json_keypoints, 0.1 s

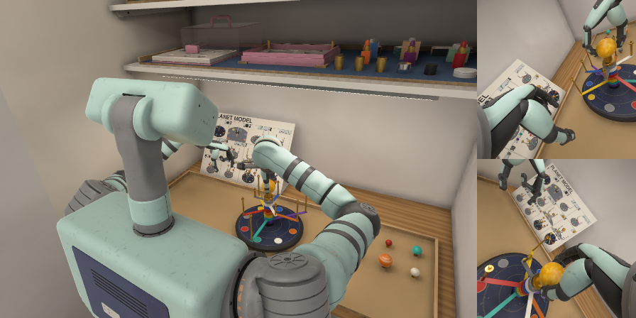R 504 41 189, 0 0 -100, 95 32 0, 37, tips 13 14 105, 20 63 105, 5 63 105. L 531 236 196, -9 -15 -98, -87 50 0, 32, tips 13 -9 105, 13 -69 105, 5 -36 63. Base. Camera -220 -345 737, 72 50 -48, 54 -84 -6
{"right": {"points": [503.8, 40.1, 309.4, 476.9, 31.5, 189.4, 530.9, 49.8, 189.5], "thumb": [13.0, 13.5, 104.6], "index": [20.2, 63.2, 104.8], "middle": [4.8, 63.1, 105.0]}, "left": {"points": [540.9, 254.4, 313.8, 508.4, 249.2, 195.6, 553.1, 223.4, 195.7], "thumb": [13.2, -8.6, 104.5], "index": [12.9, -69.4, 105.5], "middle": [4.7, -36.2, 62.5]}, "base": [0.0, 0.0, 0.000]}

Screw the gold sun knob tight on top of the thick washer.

{"right": {"points": [503.2, 41.1, 307.8, 482.7, 35.8, 187.8, 523.8, 45.2, 187.8], "thumb": [15.6, 31.2, 101.4], "index": [19.1, 54.0, 103.2], "middle": [5.5, 54.2, 102.3]}, "left": {"points": [540.8, 254.5, 313.8, 508.4, 249.3, 195.5, 553.1, 223.5, 195.7], "thumb": [13.2, -8.7, 104.5], "index": [13.0, -69.5, 105.5], "middle": [4.7, -36.2, 62.6]}, "base": [-0.1, 0.0, 0.000]}
